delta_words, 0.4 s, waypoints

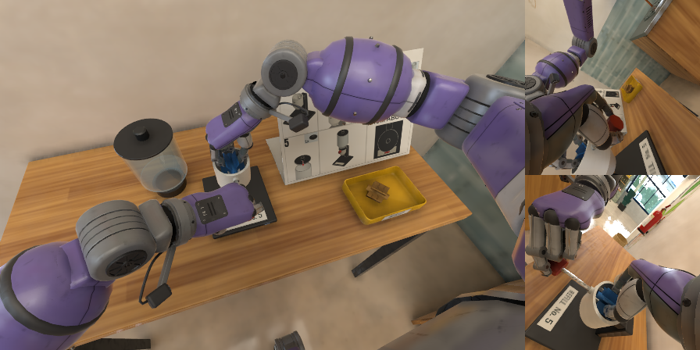R -66 392 317, -3 99 11, -96 0 -28, 9, tips 15 31 124, 16 63 125, 7 45 62, -10 42 56. L -34 407 200, 18 88 45, -90 33 -28, 14, tips 17 -27 124, 17 -67 126, 6 -45 63, -10 -43 55. Base. Head -22 55. Camera 1374, 0 82 58, 100 0 0

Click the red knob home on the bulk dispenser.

R right 0 open 12t500491500i499509500m499498510r500498508 L right 0 tipaway 0 close 14t504467486i504535484m500500500r500500500 B500500500
